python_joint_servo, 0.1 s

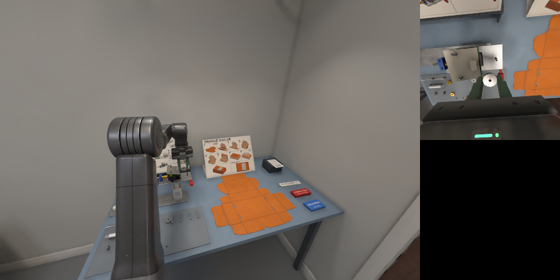R joints 32 39 60 0 81 -8, 515 -362 246, 0 1 -100, -41 -91 0, 31. Torso joints 416. Camera -97 -60 707, 71 -58 -40, -63 -78 0
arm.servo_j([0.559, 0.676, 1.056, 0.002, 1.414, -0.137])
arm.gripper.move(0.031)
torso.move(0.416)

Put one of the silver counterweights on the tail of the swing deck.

arm.servo_j([0.584, 0.754, 0.966, -0.001, 1.421, -0.161])
arm.gripper.move(0.000)
